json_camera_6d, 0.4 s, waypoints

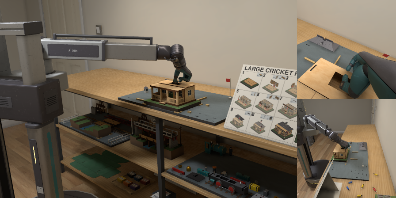R 166 -86 1863, -24 85 47, 73 -16 67, 0, tips 18 33 105, 19 61 105, 7 33 77, -9 29 70, -18 31 62. Base. Camera 550, -5 -96 -27
{"arm": {"position": [0.166, -0.086, 1.863], "rotation": [-0.641, -0.503, 0.579, 0.728, -0.163, 0.665], "gripper": 0.000, "thumb": [0.018, 0.033, 0.105], "index": [0.019, 0.061, 0.105], "middle": [0.007, 0.033, 0.077], "ring": [-0.009, 0.029, 0.070], "little": [-0.018, 0.031, 0.062]}, "base": [0.000, 0.000, 0.000]}

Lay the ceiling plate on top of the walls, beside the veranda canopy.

{"arm": {"position": [0.167, -0.081, 1.865], "rotation": [-0.641, -0.503, 0.579, 0.729, -0.163, 0.665], "gripper": 0.000, "thumb": [0.018, 0.032, 0.105], "index": [0.019, 0.062, 0.105], "middle": [0.007, 0.033, 0.077], "ring": [-0.009, 0.029, 0.071], "little": [-0.017, 0.032, 0.063]}, "base": [0.000, 0.000, 0.000]}
